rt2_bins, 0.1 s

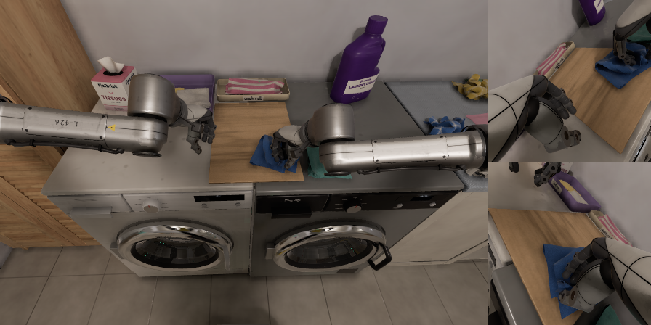R 593 -114 30, -1 0 -100, 85 52 -1, 21, tips 16 32 134, 25 69 135, 6 69 135, -11 70 131. L 597 113 97, -1 1 -100, -92 38 1, 29, tips 15 -28 134, 25 -73 135, 7 -73 135, -11 -74 131. Base. Head 0 49. Camera 134 0 551, 66 0 -76, 0 -100 0

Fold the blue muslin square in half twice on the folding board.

0 127 128 128 128 129 128 188 127 125 128 128 131 128 128 131 128 128 131 128 128 128 128 128 128 128 183 128 128 128 128 128 128 128 128 128 128 128 128 128 128 128 128 128
